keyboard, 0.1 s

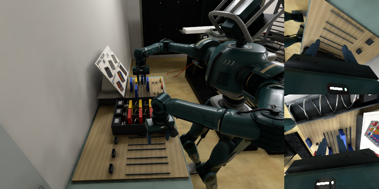R -27 505 921, 0 100 -1, -100 0 -1, 32. L 46 529 440, -4 100 5, -96 -3 -26, 72. Base. Camera 678, -3 55 84, 100 5 0

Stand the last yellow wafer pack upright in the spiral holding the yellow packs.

R> a6 w22 x2 L> x1
